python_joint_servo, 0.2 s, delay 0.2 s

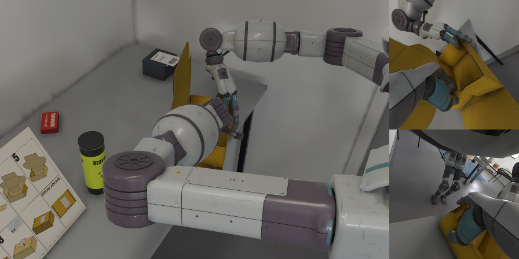R joints 83 56 -65 81 -76 101 66, 655 -406 874, 4 -4 -100, -74 67 -5, 56, tips 20 35 153, 33 152 143, 6 69 153. L joints 109 19 -107 107 37 -53 39, 661 -164 878, 33 16 -93, -44 90 0, 0, tips 22 -49 152, 29 -66 154, 6 -65 154. Torso joints 472. Base. Camera 204 752 1810, 33 -69 -65, -88 -47 4
right.servo_j([1.452, 0.974, -1.131, 1.406, -1.320, 1.771, 1.150])
right.gripper.move(0.056)
right.move_thumb(0.020, 0.035, 0.153)
right.move_index(0.033, 0.152, 0.143)
right.move_middle(0.006, 0.069, 0.153)
left.servo_j([1.895, 0.331, -1.871, 1.870, 0.652, -0.925, 0.686])
left.gripper.move(0.000)
left.move_thumb(0.022, -0.049, 0.152)
left.move_index(0.029, -0.066, 0.154)
left.move_middle(0.006, -0.065, 0.154)
torso.move(0.472)
base.move(0.000, 0.000, 0.000)

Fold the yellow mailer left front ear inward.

right.servo_j([1.442, 0.972, -1.135, 1.393, -1.328, 1.762, 1.134])
right.move_thumb(0.019, 0.037, 0.152)
right.move_index(0.034, 0.160, 0.138)
right.move_middle(0.006, 0.068, 0.153)
left.servo_j([1.895, 0.330, -1.872, 1.867, 0.655, -0.924, 0.684])
left.move_thumb(0.023, -0.084, 0.135)
left.move_index(0.029, -0.042, 0.143)
left.move_middle(0.007, -0.056, 0.150)
